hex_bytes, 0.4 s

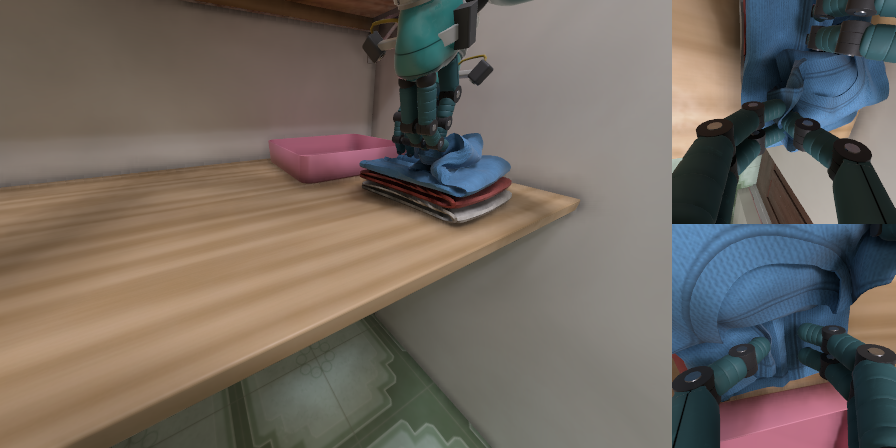R 142 75 434, -24 96 -15, -79 -28 -55, 23, tips 0 -20 146, 12 19 146, -12 19 146. L 137 42 333, 35 88 31, 67 -47 58, 0, tips 0 6 147, 12 -7 148, -12 -5 147. Base. Head 2 28. Camera 954, 0 47 88, 100 0 0

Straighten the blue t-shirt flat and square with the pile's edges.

80182B7628087F47FCD188008008008008008008008008007FB8007F8800800800FFF800800800800800800800800800800800800800800
